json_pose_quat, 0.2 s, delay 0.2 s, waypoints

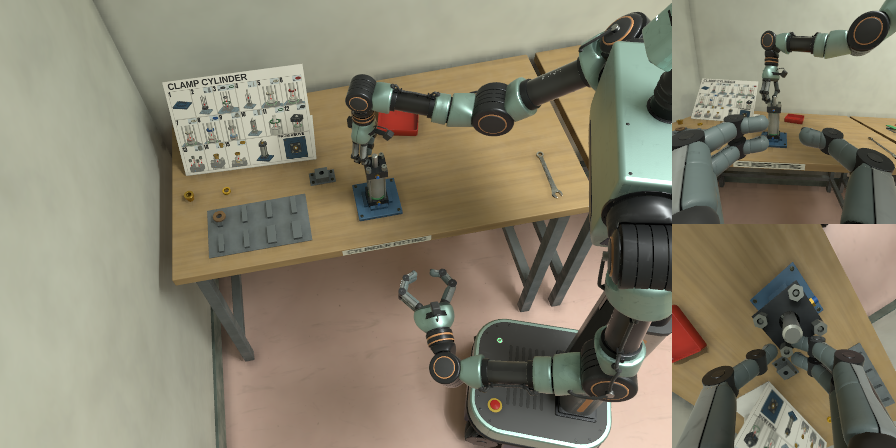R 624 -261 1040, 0 0 -100, 24 97 0, 14, tips 0 -16 146, 12 15 146, -12 15 147. L 422 95 1080, 37 -92 11, -93 -37 0, 29, tips 0 24 129, 12 -23 131, -12 -23 131. Base. Camera 371 761 2317, 19 -52 -84, -97 -21 -9
{"right": {"position": [0.624, -0.261, 1.040], "rotation": [0.001, -0.123, -0.992, 0.002], "gripper": 0.014, "thumb": [0.000, -0.016, 0.146], "index": [0.012, 0.015, 0.146], "middle": [-0.012, 0.015, 0.147]}, "left": {"position": [0.422, 0.095, 1.080], "rotation": [0.418, 0.554, -0.375, 0.615], "gripper": 0.029, "thumb": [0.000, 0.024, 0.129], "index": [0.012, -0.023, 0.131], "middle": [-0.012, -0.023, 0.131]}, "base": [0.000, 0.000, 0.000]}

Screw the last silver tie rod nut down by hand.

{"right": {"position": [0.624, -0.262, 1.040], "rotation": [0.001, -0.124, -0.992, 0.002], "gripper": 0.000, "thumb": [0.000, -0.011, 0.146], "index": [0.012, 0.008, 0.146], "middle": [-0.012, 0.006, 0.147]}, "left": {"index": [0.012, -0.023, 0.130], "middle": [-0.012, -0.023, 0.130]}}
